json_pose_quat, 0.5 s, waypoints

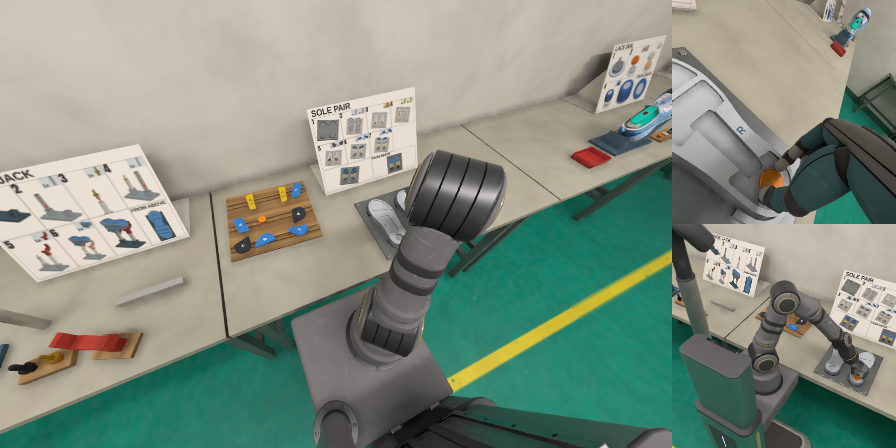R 286 -326 38, 9 7 -99, 2 -100 -7, 12, tips 13 21 105, 13 54 105, 6 37 57. Base. Head -23 54. Camera 6 130 642, 54 -23 -81, -39 -92 0
{"arm": {"position": [0.286, -0.326, 0.038], "rotation": [0.034, -0.998, -0.011, -0.046], "gripper": 0.012, "thumb": [0.013, 0.021, 0.105], "index": [0.013, 0.054, 0.105], "middle": [0.006, 0.037, 0.057]}, "base": [0.000, 0.000, 0.000], "head": [-0.398, 0.951]}

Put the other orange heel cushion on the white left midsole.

{"arm": {"position": [0.291, -0.320, 0.061], "rotation": [0.018, -0.999, -0.024, -0.027], "gripper": 0.022, "thumb": [0.012, 0.015, 0.105], "index": [0.012, 0.064, 0.106], "middle": [0.006, 0.036, 0.061]}}
